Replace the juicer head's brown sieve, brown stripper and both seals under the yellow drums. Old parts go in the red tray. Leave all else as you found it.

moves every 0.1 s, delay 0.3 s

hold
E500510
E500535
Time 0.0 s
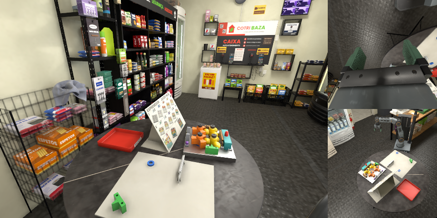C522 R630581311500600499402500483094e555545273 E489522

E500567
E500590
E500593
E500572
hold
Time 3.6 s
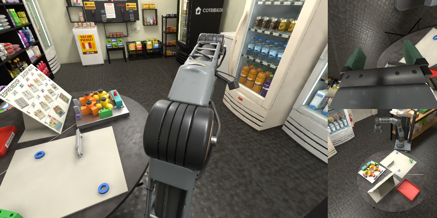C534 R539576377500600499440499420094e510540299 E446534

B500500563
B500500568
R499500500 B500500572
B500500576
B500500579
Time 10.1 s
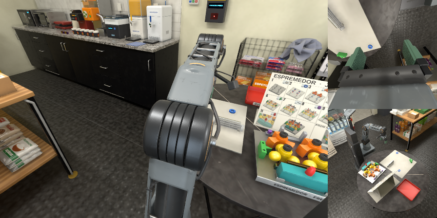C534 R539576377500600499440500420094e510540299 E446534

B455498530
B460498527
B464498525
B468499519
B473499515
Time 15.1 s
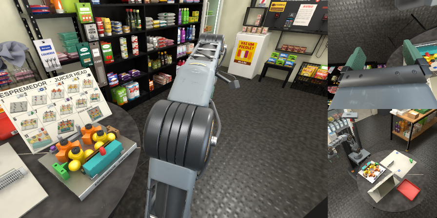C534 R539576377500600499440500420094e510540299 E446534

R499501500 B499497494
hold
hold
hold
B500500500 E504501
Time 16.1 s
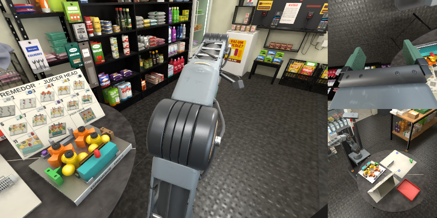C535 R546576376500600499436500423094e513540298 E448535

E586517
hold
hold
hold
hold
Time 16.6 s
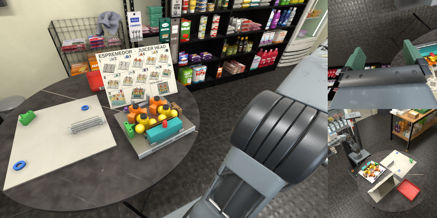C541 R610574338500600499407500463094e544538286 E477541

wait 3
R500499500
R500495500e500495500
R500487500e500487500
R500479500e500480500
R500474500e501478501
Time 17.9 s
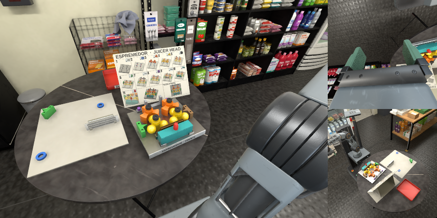C541 R616572333500600499405499467094e548538284 E480541

R500480500e500479500
R500482500e499479500
R500488500e499482499
hold
hold
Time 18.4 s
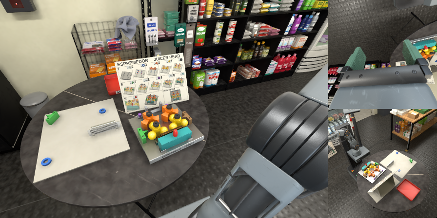C541 R616572333500600499405499467094e548538284 E480541

hold
hold
hold
R494502506501500500500
R487505514502500501500
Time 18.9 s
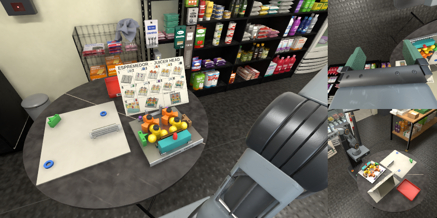C541 R616574333500600499405500467094e547538284 E480541

R478507523503500501500
R473508529504500502500
R469508532505500502500
R468509532505500502500
R468508532505500502500
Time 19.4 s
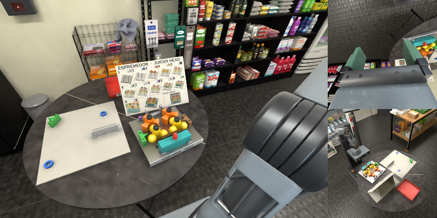C541 R611576338499600502405499467094e545538284 E480541

R469508532505500502500
R470510531505500502500
R469511530505499502500
R470512531505499502500
R471512532505500502500
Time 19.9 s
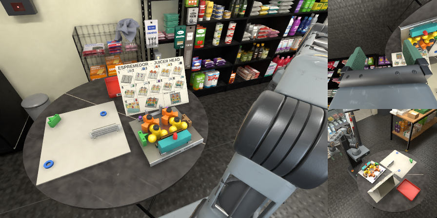C541 R594580355496599510405499467094e542537285 E480541

R471513532505500502500
R470512532505500502500
R469511532505500502500
R469510533505500502500
R470509534505500502500
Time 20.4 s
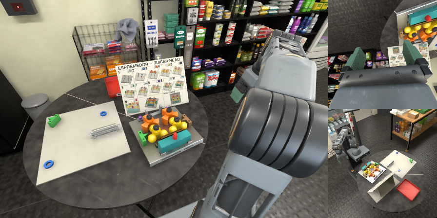C541 R579586372493598519406499467094e540538288 E480541

R471509535505500502500
R470509534505500502500
R468509532505500502500
R468510531505500502500
R469511532505499502500
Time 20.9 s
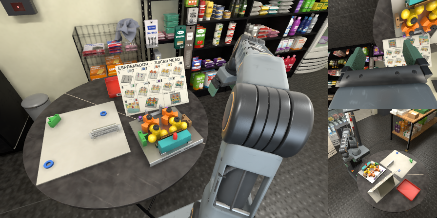C541 R563592390490596527406499467094e539539296 E480541

R469510532505499502500
R469509532505500502500
R470508531505500502500
R470509531505500502500
R469510532506500502500
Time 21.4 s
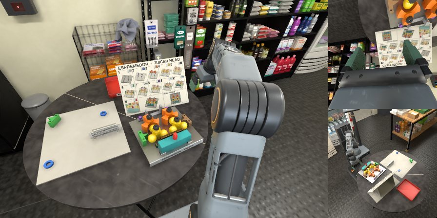C541 R546597407486593534406499466094e537543306 E480541

R468510532505500502500
R469510533505500502500
R471511533505500502500
R470510534505500501500
R470508533505500501500
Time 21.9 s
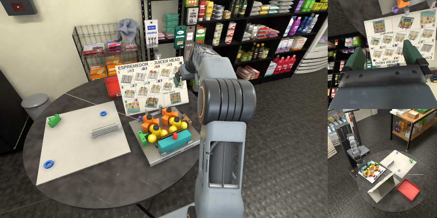C541 R529602424483589542406499466094e534549317 E480541

R475506528505500502500
R484505520
R492503511
hold
R501499500501500500500
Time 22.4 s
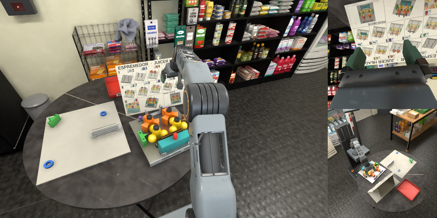C541 R514607440481585549406499466094e528560330 E480541

R501499500
hold
R500500500500499500500
R502501496500496499500
R504501492499493497500
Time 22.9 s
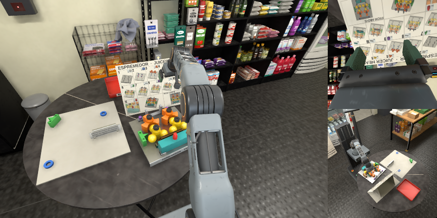C541 R512607443481584551406499466094e527563332 E480541

R506501487498489496500
R506501483498485495500
R507502482498484494500
R507501482498484494500
R508502482497485494500
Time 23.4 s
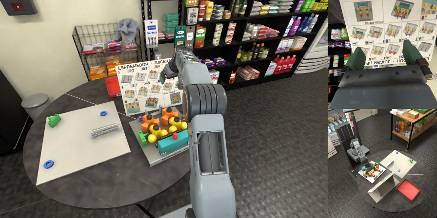C541 R514608439478586547411502454094e528561331 E480541

R508502482497485494500
R507503482497484494500
R507502482498484494500
R508502482498484494500
R508503482497484494500
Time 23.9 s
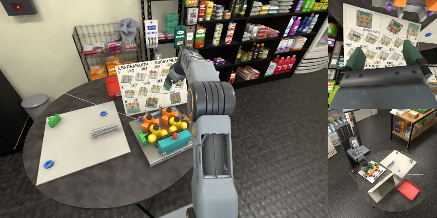C541 R517609430476590536429509431094e531556326 E480541

R508503483497485494500
R508502483497485494500
R508501483498484494500
R508502482498484494500
R508501482497484494500
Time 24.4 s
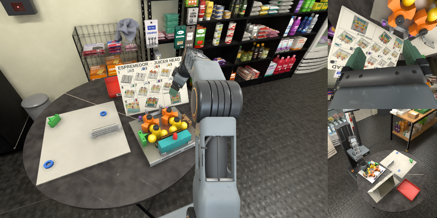C541 R521610420477594525453512413094e532553322 E480541

R508500483497484494500
R509502483498485494500
R508502482498485494500
R508502481497484494500
R508503482497484494500
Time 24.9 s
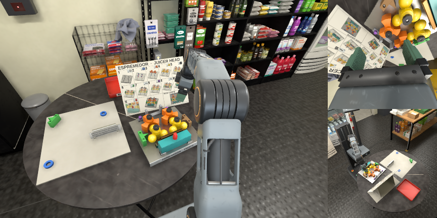C541 R525611411481597515482512402094e533550319 E480541

R509502483498484494500
R508501483498484494500
R508500483497485494500
R509501483497485494500
R508502483498484494500
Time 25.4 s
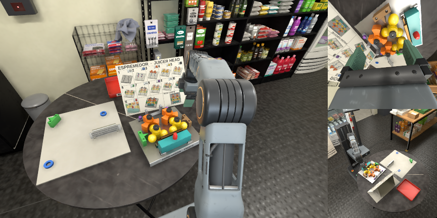C541 R529612401489599507512508401094e533547314 E480541

R507503482498485494500
R506502485498488495500
R505501489498491497500
R503500495
hold
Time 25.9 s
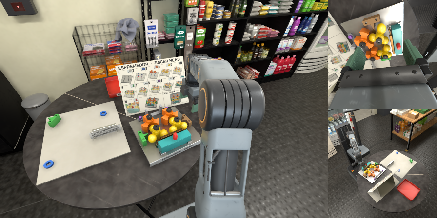C541 R533613392499600501539501408094e533544309 E480541

R500500500500500500500
hold
R500501500500500500493
R497504498
R494509496500500500478
R491515493
R489519490500500500467
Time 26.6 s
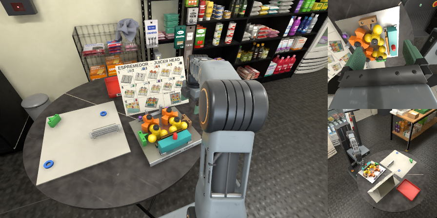C541 R534613390500600500545500411094e533543307 E480541

R487520489
R487519489500500500471
R487520490
R487520490500500500474
R487519491
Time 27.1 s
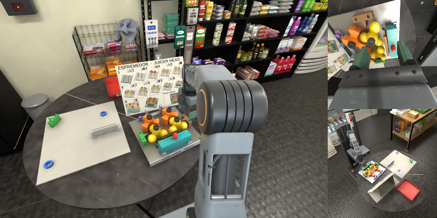C541 R529621386500600500545500411064e531542305 E480541

R488517491500500500485
R490515493
R493511495
R496506498
R499502499
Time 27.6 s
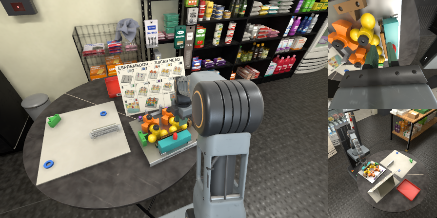C541 R523632381501600500545499411022e529542305 E480541

hold
hold
R500504500
R501509500500500500497
R501515501500500500507
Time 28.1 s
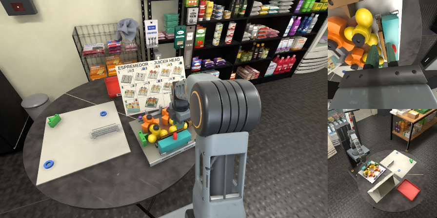C541 R521635379501600500545499411022e529543305 E480541

R501518502
R501517502
R501512501
hold
hold
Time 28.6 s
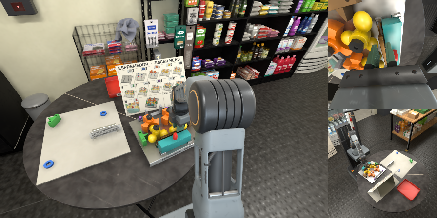C541 R521641380501600499545499411019e528544308 E480541

R500500500
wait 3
R499501500
R499502500
R499504499
R500505499
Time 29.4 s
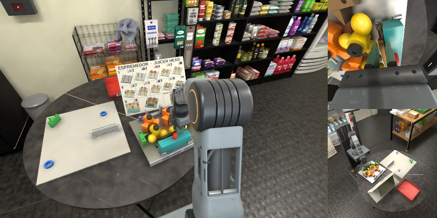C541 R521644380501600500545499411019e528545310 E480541

R500504500
R500503500
hold
hold
hold
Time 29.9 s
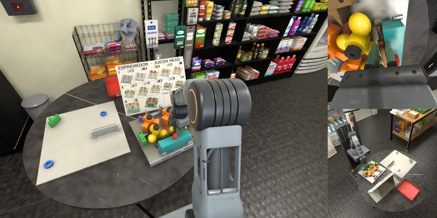C541 R521646380501600500545499411019e528545311 E480541

R500501500
R499501501
hold
hold
hold
R500501500500500500481
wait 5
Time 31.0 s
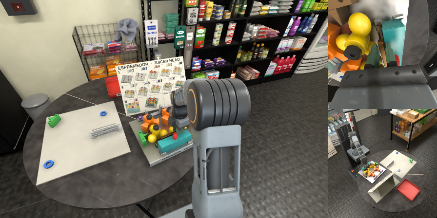C541 R521646380501600499545499411019e528545311 E480541

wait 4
R500501500
R500500500
R500498500
R500497500
hold
hold
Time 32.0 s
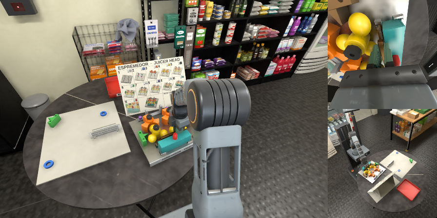C541 R521646380501600499545499411011e528545311 E480541

hold
R500498501
R500497501
R500496500
R499494500
R499493500
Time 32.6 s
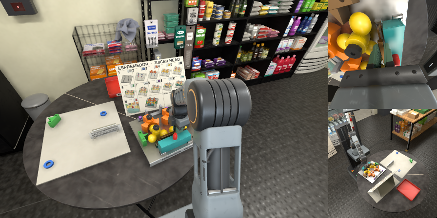C541 R521645380501600499545499411011e528545310 E480541

R499494501
R500495501
R500494500
R500494500
R500495500
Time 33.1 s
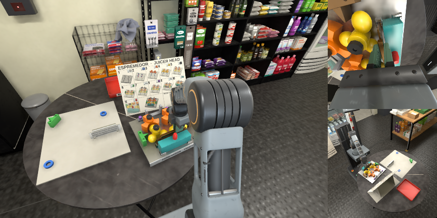C541 R521642380501600499545499411011e528544309 E480541

R500496500
R500497500
hold
R500499500
hold
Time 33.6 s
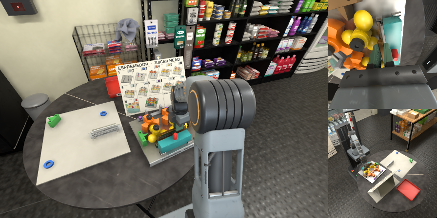C541 R521640380501600500545499411011e528544308 E480541

hold
R500496499
R500493499
R500491500
R500489500
R500487500
R500486500
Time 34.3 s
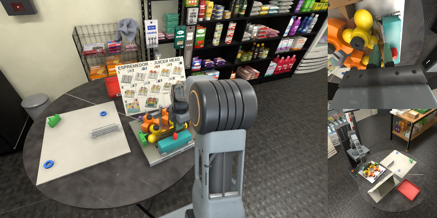C541 R521638380501600500545499411011e528543307 E480541

R500489500
R500493500
hold
hold
hold
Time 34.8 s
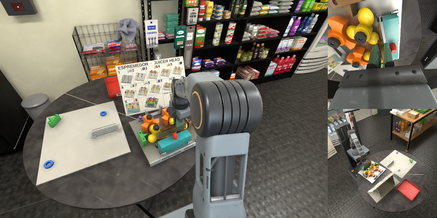C541 R521632380501600500545499411011e529542304 E480541

R501493500
R501485500
R501476500
R500471499
R501468499
R501468500
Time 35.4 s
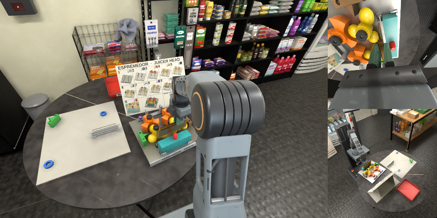C541 R521628380501600500545499411011e529542303 E480541

R500475500
R499482500
R499490501
hold
R500500500
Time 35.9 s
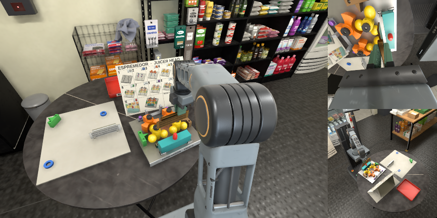C541 R521613379501600500545499411011e529540298 E480541

hold
hold
R501500500
B500500501
hold
B500500502
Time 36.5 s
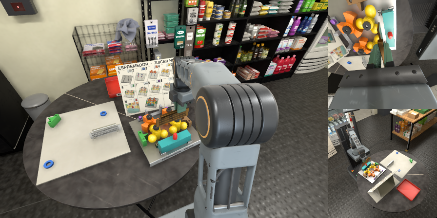C541 R521611380501600500545499411011e529539297 E480541

R501499500 B500500503
R502499501500501500500 B500500504
B500500505
R502500500 B500500505
R503500500 B500500506
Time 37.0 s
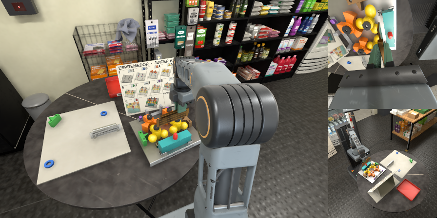C541 R521611379501600500545499411011e529539297 E480541

R504500500500501501500 B500500506
R504499501 B500500506
R505499501500501500500 B500500507
R506500501500502500500 B500500508
R506500500 B500500508
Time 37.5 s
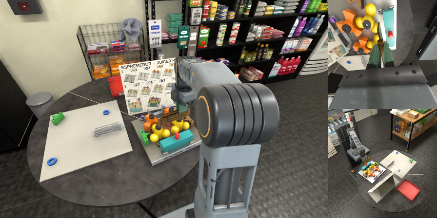C541 R523611380500600500543499410011e530540297 E480541

R506500500500502500500 B500500508
R507499500 B500500509
R507499501500501500500 B500500510
R507499501500502500500 B500500510
R508500501 B500500511
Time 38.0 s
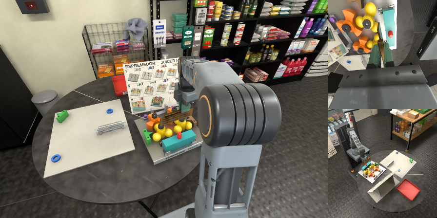C541 R526611380500600500541500409011e530540297 E480541

R509500500500502500500 B500500511
R509500500500502500500 B500500512
R509499500500503500500 B500500512
R510499501 B500500513
R510500501500502500500 B500500514
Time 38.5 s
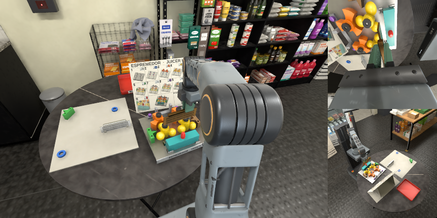C541 R530611380500600500538500408011e531540298 E480541

R511500500500503500500 B500500515
R511500500500503500500 B500500515
R512499500500503500500 B500500515
R513500500500503500500 B500500515
R513500500500503500500 B500500516
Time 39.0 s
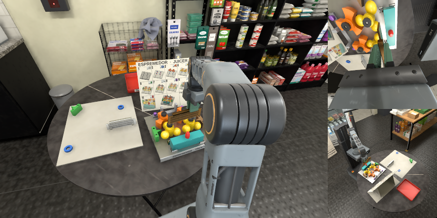C541 R535611381500600500534500406011e533540298 E480541

R513500500500503500500 B500500516
R513499499500503500500 B500500517
R514499499500503500500 B500500517
R514499499500503500500 B500500518
R515500499499504500500 B500500518
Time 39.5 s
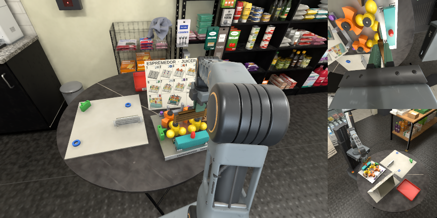C541 R542611381500600500528500404011e534540298 E480541

R514500498500504500500 B500500519
R515500498500504500500 B500500519
R515499498500503500500 B500500520
R516500499500503500500 B500500520
R516499498500504500500 B500500521
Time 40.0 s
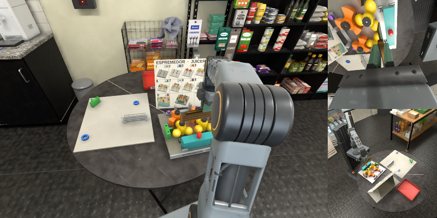C541 R550611380500600499522499402011e536540298 E480541

R517499497500505500500 B500500521
R517499497500504500500 B500500521
R518500497500504500500 B500500521
R518500497500504500500 B500500522
R518500496500504500500 B500500522
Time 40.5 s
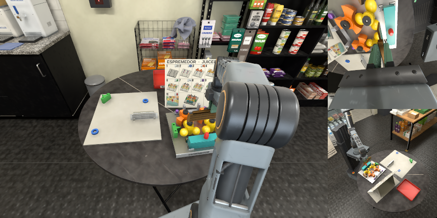C541 R558611379500600499515499401011e538540298 E480541

R517499495500504500500 B500500523
R518499495500505500500 B500500523
R518500495500505500500 B500500523
R519500495500505500500 B500500523
R519500494500504500500 B500500524
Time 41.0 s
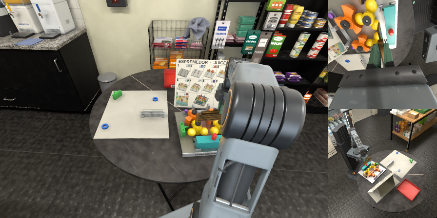C541 R567611377500600500508500400011e540540298 E480541

R518500494500504500500 B500500524
R518500493500505499500 B500500524
R519499493500505499500 B500500524
R519499492500505500500 B500500525
R519500492500505500500 B500500525
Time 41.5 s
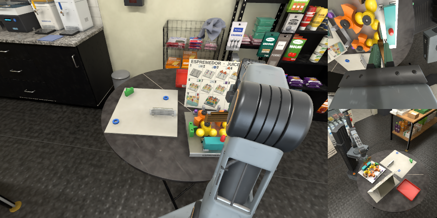C541 R577611374500600500500500400011e543541298 E480541

R519500492500505500500 B500500525
R519499492500505500500 B500500525
R520499491500505500500 B500500526
R519499490500505500500 B500500526
R519500490500505500500 B500500526
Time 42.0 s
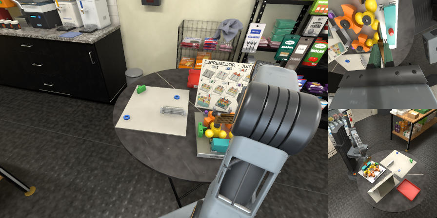C541 R587611369501600500490500400011e546541297 E480541

R519500490499505500500 B500500526
R519500489499505500500 B500500526
R519499488500505500500 B500500526
R518499488500506500500 B500500526
R518500488500506500500 B500500526
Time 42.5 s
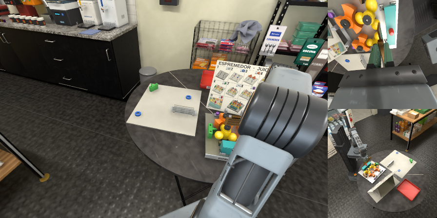C541 R598611364500600499481499402011e549541297 E480541

R518500488500505500500 B500500526
R518499487500505500500 B500500526
R518499487500505500500 B500500527
R518500486500505500500 B500500527
R517500486500505500500 B500500527
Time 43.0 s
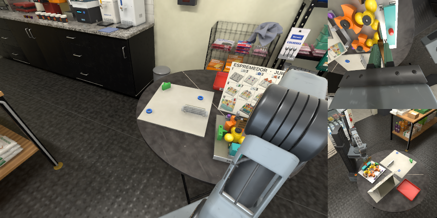C541 R608611358500600499471499404011e552542296 E480541

R517500486500505500500 B500500526
R517499485500506500500 B500500526
R517500484500506500500 B500500526
R516500484500505500500 B500500527
R516500485500505500500 B500500527
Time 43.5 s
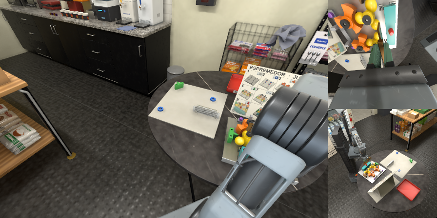C541 R617611351500600499463499407011e555542294 E480541

R515499485500505500500 B500500526
R515499484500505500500 B500500526
R515499483500506500500 B500500526
R515500483500506500500 B500500526
R514500483500505500500 B500500526
